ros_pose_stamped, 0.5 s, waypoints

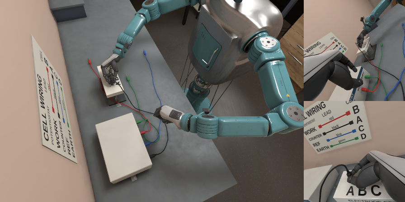R 683 19 1014, 13 86 -49, 98 -17 -4, 0, tips 16 36 124, 16 57 126, 6 45 63. L 542 305 1046, 22 -27 -94, -59 73 -34, 13, tips 15 -27 125, 15 -66 125, 7 -44 74. Base. Camera 726 552 1711, -24 -44 -87, -92 38 6
right_pose: {position: {x: 0.6828, y: 0.0189, z: 1.0137}, orientation: {x: -0.668, y: -0.548, z: -0.374, w: 0.338}}
right_gripper: {position: 0.0001}
right_thumb: {thumb_x: 0.0158, thumb_y: 0.0359, thumb_z: 0.1238}
right_index: {index_x: 0.0161, index_y: 0.0568, index_z: 0.1256}
right_middle: {middle_x: 0.0065, middle_y: 0.0452, middle_z: 0.0625}
left_pose: {position: {x: 0.5417, y: 0.3046, z: 1.0465}, orientation: {x: -0.328, y: 0.928, z: -0.165, w: 0.059}}
left_gripper: {position: 0.0130}
left_thumb: {thumb_x: 0.0149, thumb_y: -0.0271, thumb_z: 0.1247}
left_index: {index_x: 0.0154, index_y: -0.0663, index_z: 0.1251}
left_middle: {middle_x: 0.0066, middle_y: -0.0438, middle_z: 0.0742}
base: {forward: 0.0000, left: 0.0000, turn_left: 0.000}

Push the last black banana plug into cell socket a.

right_pose: {position: {x: 0.6814, y: 0.0191, z: 0.9997}, orientation: {x: -0.669, y: -0.548, z: -0.372, w: 0.337}}
right_gripper: {position: 0.0000}
right_thumb: {thumb_x: 0.0192, thumb_y: 0.0676, thumb_z: 0.1081}
right_index: {index_x: 0.0229, index_y: 0.0240, index_z: 0.1078}
right_middle: {middle_x: 0.0065, middle_y: 0.0453, middle_z: 0.0625}
left_pose: {position: {x: 0.5424, y: 0.3047, z: 1.0455}, orientation: {x: -0.328, y: 0.928, z: -0.165, w: 0.059}}
left_thumb: {thumb_x: 0.0147, thumb_y: -0.0272, thumb_z: 0.1247}
left_index: {index_x: 0.0153, index_y: -0.0661, index_z: 0.1250}
left_middle: {middle_x: 0.0065, middle_y: -0.0438, middle_z: 0.0744}
